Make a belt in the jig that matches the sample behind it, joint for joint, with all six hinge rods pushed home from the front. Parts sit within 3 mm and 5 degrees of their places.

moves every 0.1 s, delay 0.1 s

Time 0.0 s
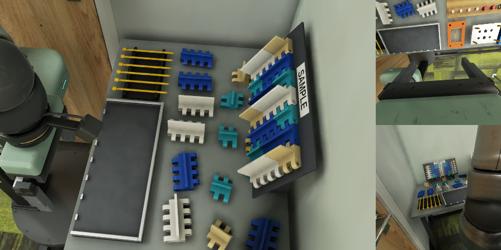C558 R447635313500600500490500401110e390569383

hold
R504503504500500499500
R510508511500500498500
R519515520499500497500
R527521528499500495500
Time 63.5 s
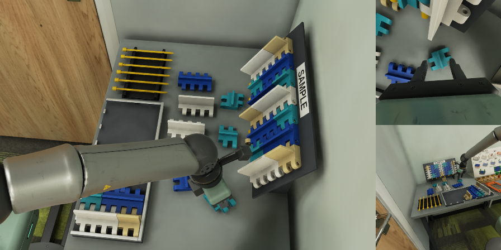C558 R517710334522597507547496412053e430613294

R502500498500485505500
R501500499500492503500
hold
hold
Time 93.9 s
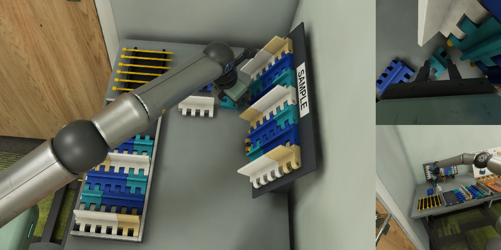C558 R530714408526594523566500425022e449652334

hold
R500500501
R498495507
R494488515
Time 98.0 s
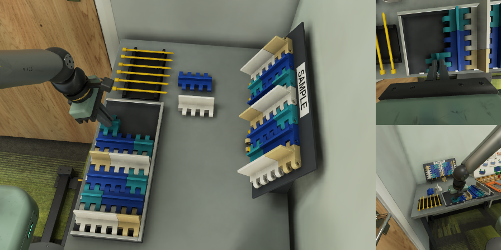C558 R446709384534594497491500400005e398599320

R499505500
hold
hold
R500501500500500500517
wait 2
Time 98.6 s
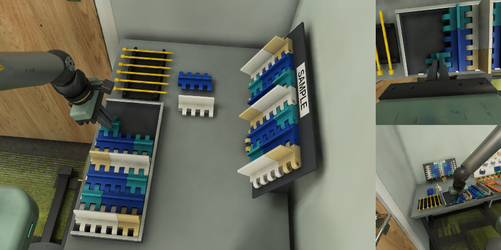C558 R446711384534594497491500400005e399600320

hold
hold
hold
R500495500
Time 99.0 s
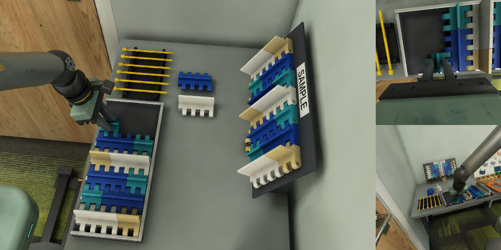C558 R446711384534594497491500400022e399600320

R501485501
R509482506
R525488518
R537497527
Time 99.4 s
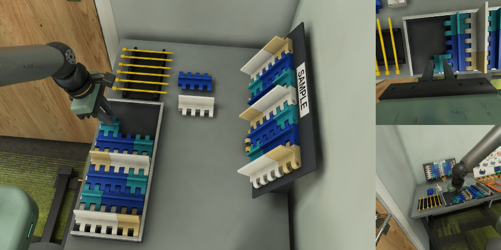C558 R451705387534594497491500400022e400600320

R543502531500499500500
R544503532
R545504532
R545504533
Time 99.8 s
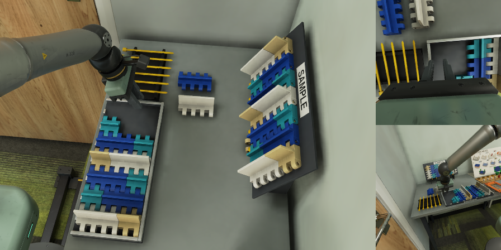C558 R468706400534594497491500400022e411608328

R545504533
R545504532
R545504533
R542504532500499499500
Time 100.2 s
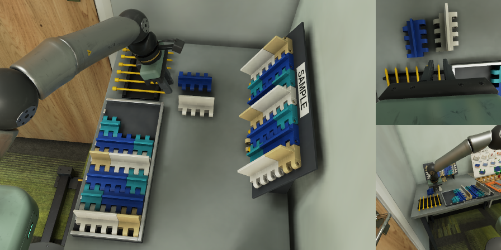C558 R488708414533594497491500400022e424623340

R537504527
R528502520
R517501512
R508501506
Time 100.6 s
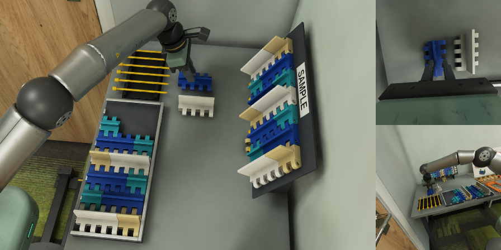C558 R502709425534594497492499400022e431643352

hold
hold
hold
R501507501
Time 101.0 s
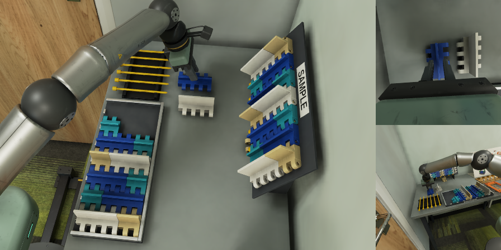C558 R503709425534594497492500400022e432646353

R501514501
R501513501
R500506501
hold
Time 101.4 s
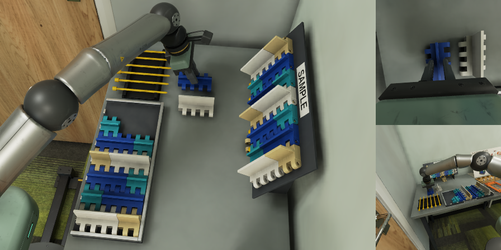C558 R503714426534594497492500400022e432648354

hold
hold
R500500500501500500478
hold
hold
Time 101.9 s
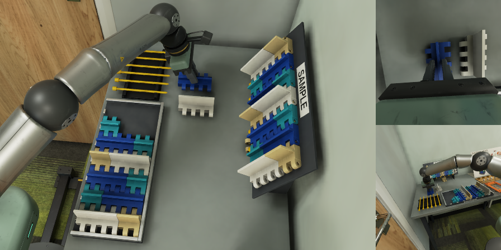C558 R503714426534594497492500400005e432647354

hold
R500494500
R500484500
R498471498
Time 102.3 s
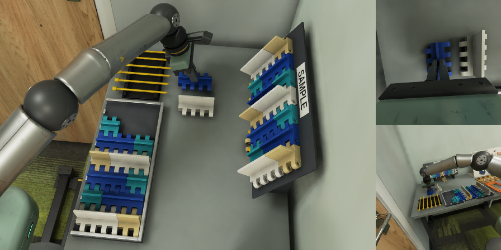C558 R503713426534594498492500400005e432647354

R495460494
R488462486e495470482
R478479474
R471492466
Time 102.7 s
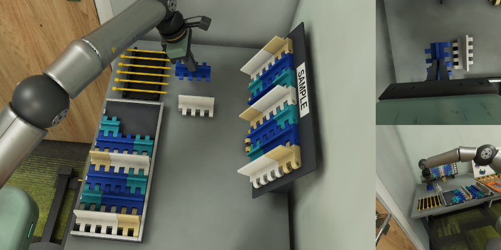C558 R499698422535594498492501400005e429633345

R466497461
R464501458499501501500
R463502457
R463502458
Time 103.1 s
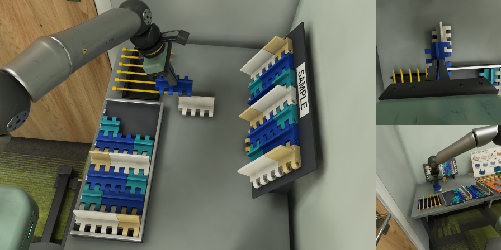C558 R487697406535594498492501400005e421617333

R464502458
R466504461
R472511468500501501500
R480517478
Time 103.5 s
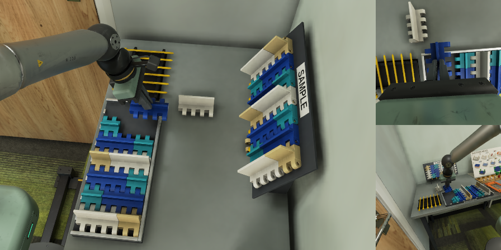C558 R471698388535594497491500400005e408603320

R491516489
R498511497
R500506500
hold
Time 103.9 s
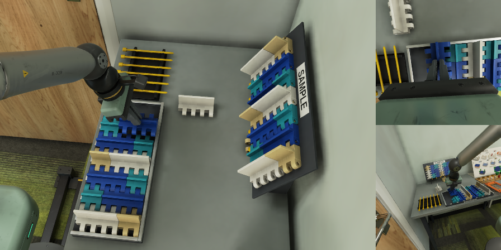C558 R466704382534594497490500400005e405602318

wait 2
R500500500
R499502501
R497504501
R496504500
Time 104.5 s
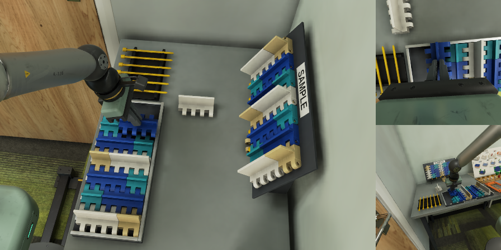C558 R466705382534594497490500400005e405602318

R497504500
R499505501
R500506501
R500506500
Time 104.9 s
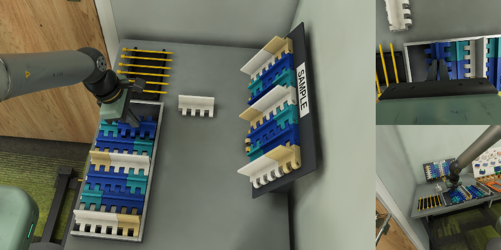C558 R464708382534594497490500400005e406602319

R500505500
R500505500
R500505500
R500505500
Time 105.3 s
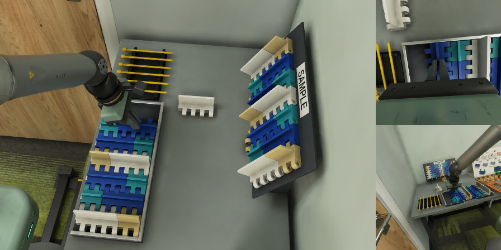C558 R464710382534594497490500400005e407603320

hold
hold
hold
R500500500500500500517
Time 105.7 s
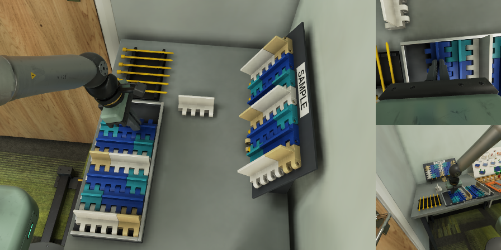C558 R464711382534594497491500400005e407603320

hold
hold
hold
R501497499
R504489499
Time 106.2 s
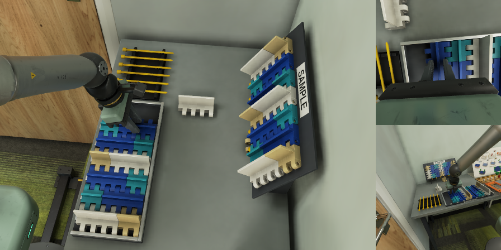C558 R464711382534594497491500400022e407603320

R512483498500499498500
R530487496500499495500e508502496
R546496493499499493500
R555503491499498493500
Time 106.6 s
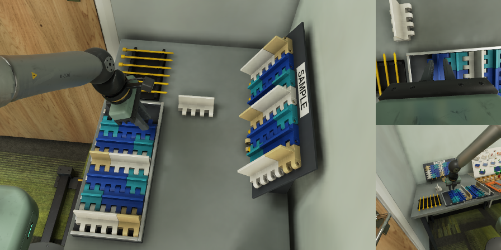C558 R474706381539592497492501400022e408603318

R555504491500498492500
R557505490500498491500
R556506491500498491500
R556506492499498492500
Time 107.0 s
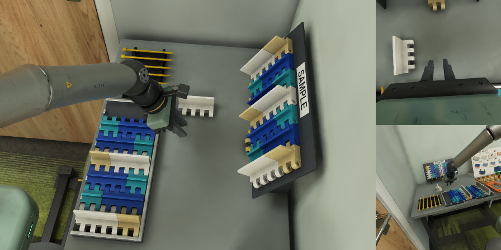C558 R502708376551586498495501400022e419610321

R556505492499498492500
R556505491500498491500
R553505491500498491500e523520502
R542504494500498493500
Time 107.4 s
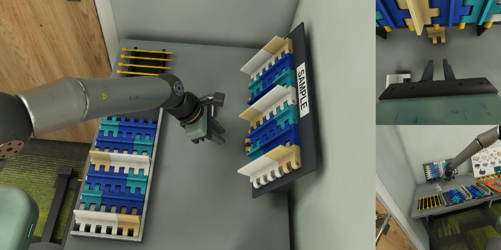C558 R523710373559580498497500400022e427617323

R530503496500499495500
R517501498
R507500500
hold
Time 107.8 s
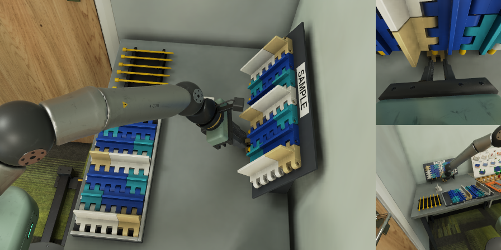C558 R535711371564577499498500400022e434623323

R500500500
hold
hold
R500500500500499500527
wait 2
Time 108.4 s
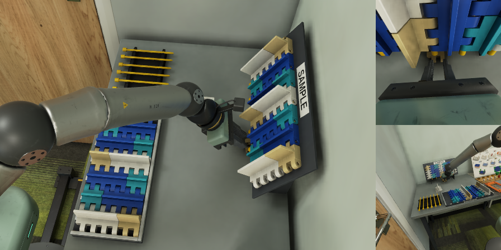C558 R535711371564577499499500400027e434623323

hold
R501503500
R506510501
R509515501
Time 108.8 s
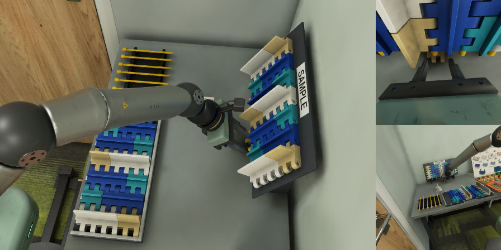C558 R535712371564577500499500400049e435624324

R508513500
R505508500
R503503500
R501501500
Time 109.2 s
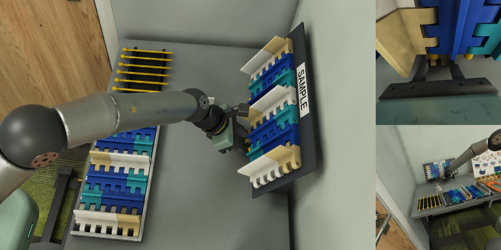C558 R538717371564577499499500400049e437627325

hold
hold
R500500500500500499460
R500500500500500499460
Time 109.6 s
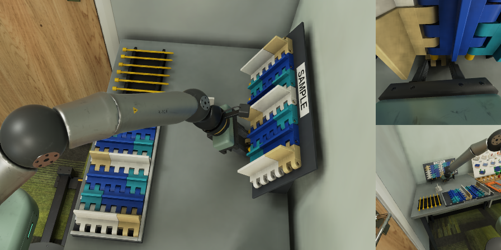C558 R538717371564577499499500400048e437627325

R500500500500500500490
R500500499500500500490
R497499500500500500490
R488497502
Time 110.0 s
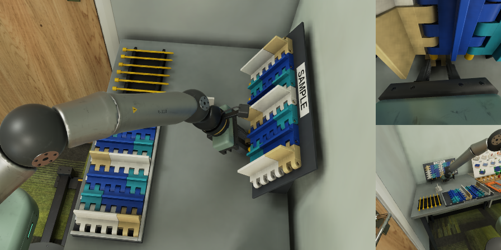C558 R538717371565576500499500400035e437627325

R479495502
R470496503
R462497504
R454493505
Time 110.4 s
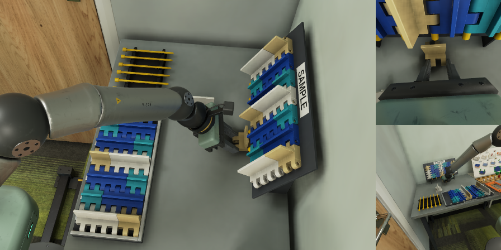C558 R528716372565576500500500400035e431622326

R449489506
R448491510e470479499
R449497514
R455504518
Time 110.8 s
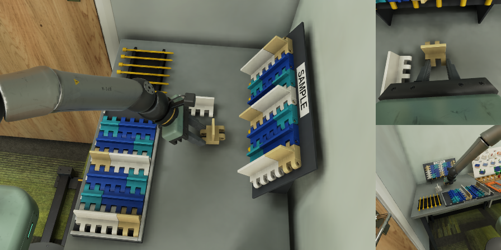C558 R505712376565576500500500400035e417611327

R464508519
R477508515
R487505509
R494503504
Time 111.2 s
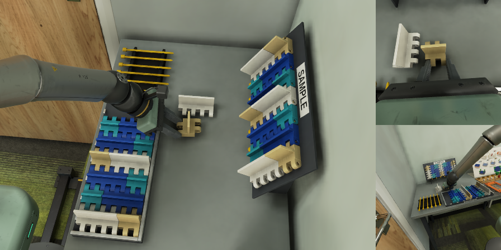C558 R492715383565576499499500400035e411609331

R498501501
hold
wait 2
R500502500
R500505500
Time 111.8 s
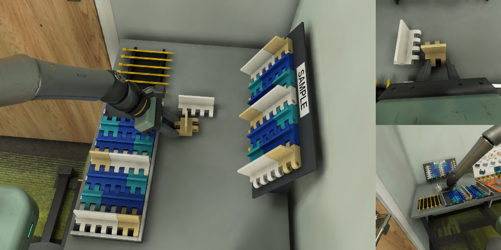C558 R491715383564576500499500400035e410610332

R500506500
R500504500
R500502500
hold
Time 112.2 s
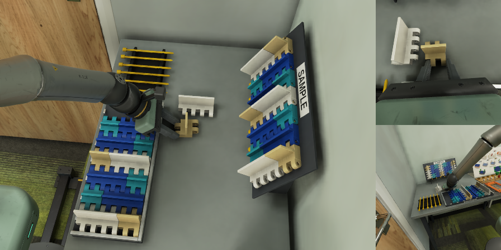C558 R491717383565576500499500400035e411610333

hold
R500501500500501500517
hold
hold
hold
